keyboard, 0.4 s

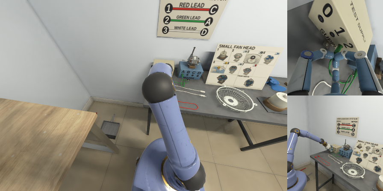R 182 507 656, 19 69 70, 93 -37 10, 4, tips 0 -12 133, 6 3 130, -9 7 134. Base. Camera 1351, 0 76 64, 100 0 0

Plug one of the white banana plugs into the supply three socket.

> d6 r36 s23 k4 e9 j2 z19 thumb 0 -6 0 index 8 5 1 middle -5 2 -1
